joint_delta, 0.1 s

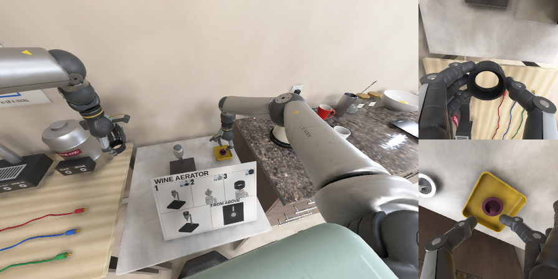R joints 90 23 -122 53 -63 19 94, 668 -282 85, 0 0 -100, 87 50 0, 34, tips 0 -26 144, 23 96 134, 0 25 146, -23 96 134. L joints 124 27 -128 86 -71 31 141, 603 227 318, 0 0 -100, -100 5 0, 51, tips 0 33 144, 23 -28 146, 0 -36 147, -23 -27 145. Torso joints 805. Base. Camera 136 -23 734, 68 -20 -71, -29 -96 0

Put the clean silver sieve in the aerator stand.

R538576508653497450554501t500499500i500504497m500501500r500504497 L500500500500500500500485t500473491i500511498m500520496r500511497 B500500500
